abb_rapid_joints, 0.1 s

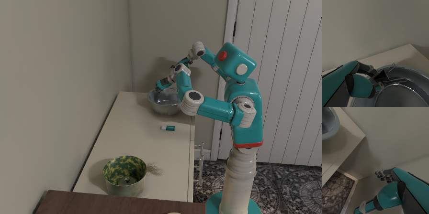R joints 73 77 -23 118 71 -106 47, 339 -291 108, 0 0 -100, 94 -34 0, 63, tips 10 -8 81, 14 69 82, 3 70 83, -8 70 80, -19 69 68. L joints 113 8 -79 88 56 -89 111, 441 -67 111, 23 -41 -88, -91 -42 -4, 4, tips 10 -22 82, 16 -36 83, 4 -35 82, -7 -27 38, -14 -27 34. Torso joints 176. Camera 295 1243 812, 9 -85 -52, -99 -11 1
T_ROB_R: MoveAbsJ [73.4,76.7,-23.1,118.5,71.4,-105.7,47.3], vmax, fine, tool0;
T_ROB_R: g_MoveTo 63.4;
T_ROB_R: Set_thumb [9.8,-7.6,81.3];
T_ROB_R: Set_index [13.9,69.4,82.1];
T_ROB_R: Set_middle [2.6,69.9,82.7];
T_ROB_R: Set_ring [-8.3,70.1,80.3];
T_ROB_R: Set_little [-18.6,68.7,67.6];
T_ROB_L: MoveAbsJ [112.7,8.2,-78.7,87.9,55.8,-89.0,110.8], vmax, fine, tool0;
T_ROB_L: g_MoveTo 3.8;
T_ROB_L: Set_thumb [10.1,-22.1,82.1];
T_ROB_L: Set_index [16.4,-36.5,83.1];
T_ROB_L: Set_middle [4.3,-35.1,82.2];
T_ROB_L: Set_ring [-6.6,-27.0,37.9];
T_ROB_L: Set_little [-14.2,-27.0,33.7];
Set_torso [176.5];

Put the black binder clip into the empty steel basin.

T_ROB_R: MoveAbsJ [73.5,76.6,-23.1,118.4,71.4,-105.8,47.2], vmax, fine, tool0;
T_ROB_L: MoveAbsJ [110.9,8.5,-79.9,92.5,55.4,-88.9,113.8], vmax, fine, tool0;
T_ROB_L: g_MoveTo 0.0;
T_ROB_L: Set_thumb [12.4,-37.0,76.0];
T_ROB_L: Set_index [14.2,-28.3,79.9];
T_ROB_L: Set_middle [3.3,-28.6,78.7];
T_ROB_L: Set_ring [-6.8,-26.2,38.2];
T_ROB_L: Set_little [-13.9,-27.1,33.7];
